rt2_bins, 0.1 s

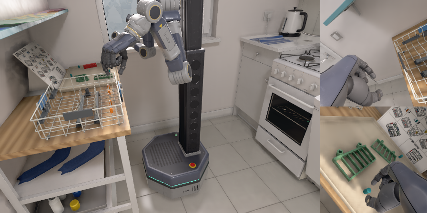R 384 -391 859, 0 0 -100, 94 34 0, 15, tips 15 26 124, 15 68 125, 7 44 74, -10 40 66, -21 39 60. L 344 420 1098, 17 0 -98, -95 -26 -17, 17, tips 15 -24 124, 15 -69 125, 6 -43 75, -10 -41 66, -21 -40 59. Base. Camera 339 1112 1328, -19 -85 -50, -97 25 -6

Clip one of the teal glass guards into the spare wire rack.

0 128 128 125 128 128 128 216 128 128 128 128 128 128 128 128 128 128 128 128 128 128 128 128 128 128 128 128 128 210 128 128 128 128 128 128 128 128 128 128 128 128 128 128 128 128 128 128
